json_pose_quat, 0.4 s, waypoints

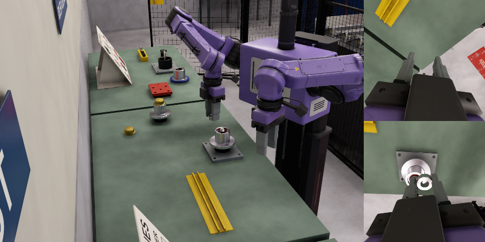R 362 -65 153, -1 -1 -100, -17 -99 1, 32. L 469 290 212, 0 0 -100, -98 -18 0, 42. Base. Camera 1215 911 766, -53 -73 -44, -80 60 -4
{"right": {"position": [0.362, -0.065, 0.153], "rotation": [0.007, 0.996, -0.085, -0.003], "gripper": 0.032}, "left": {"position": [0.469, 0.290, 0.212], "rotation": [0.001, -0.769, 0.640, 0.000], "gripper": 0.042}, "base": [0.000, 0.000, 0.000]}

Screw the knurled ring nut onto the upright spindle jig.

{"right": {"position": [0.345, -0.031, 0.131], "rotation": [0.002, 0.999, -0.038, -0.002], "gripper": 0.022}, "left": {"position": [0.469, 0.289, 0.212]}}
